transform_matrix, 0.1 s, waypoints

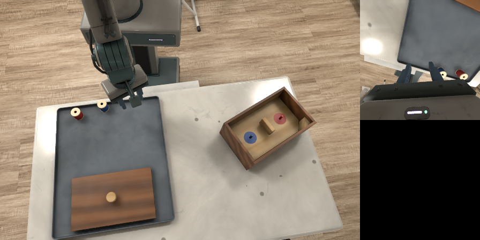R 442 79 100, 0 0 -100, 55 -83 0, 46. Camera 781 224 772, -38 0 -92, -2 100 1
matrix: 0.835 0.551 0.004 0.442 0.551 -0.835 0.004 0.079 0.005 -0.002 -1.000 0.100; gripper: 0.046

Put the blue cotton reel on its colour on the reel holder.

matrix: 0.827 0.562 0.002 0.435 0.562 -0.827 0.004 0.024 0.004 -0.002 -1.000 0.097
